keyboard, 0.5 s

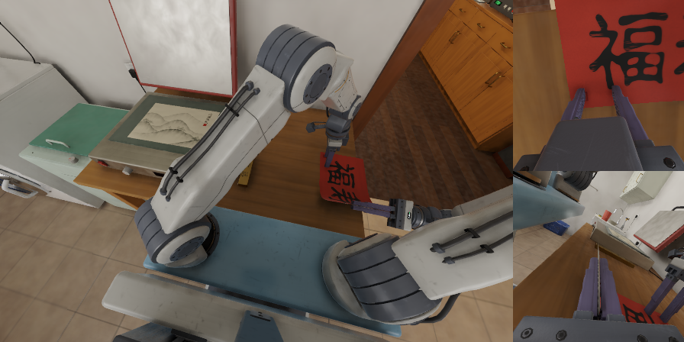R 291 474 182, -98 0 22, 20 -42 89, 2. L 278 541 397, 14 99 -3, -22 0 -97, 40. Camera 1335, 0 84 54, 100 0 0

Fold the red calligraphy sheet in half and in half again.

R> d13 r23 w58 k51 j12 x2 L> a5 r1 w2 k4 l17
